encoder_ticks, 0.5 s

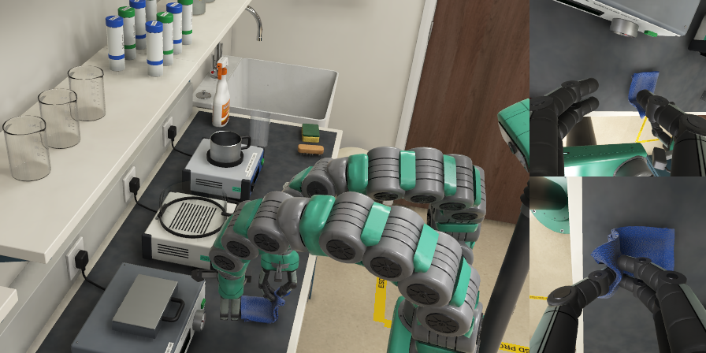R joints -9 2 -20 29 44 21 -22, 452 -61 71, 1 0 -100, 97 26 1, 0, tips 0 -7 146, 12 7 147, -12 6 147. L joints -8 2 8 25 2 21 111, 521 105 172, 10 -33 -94, 27 -90 34, 41, tips 0 30 145, 12 -29 147, -12 -29 146. Camera 218 1109 1170, 20 -82 -53, -96 -28 7
1944,2075,1824,2372,2551,2292,1794,0,0,-7,146,12,7,147,-12,6,147,1959,2076,2144,2337,2071,2287,3307,41,0,30,145,12,-29,147,-12,-29,146

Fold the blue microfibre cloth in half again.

2029,2119,1808,2317,2512,2335,1832,0,0,25,124,12,-19,132,-12,-19,133,1959,2076,2144,2337,2072,2287,3307,41,0,30,145,12,-29,146,-12,-29,146
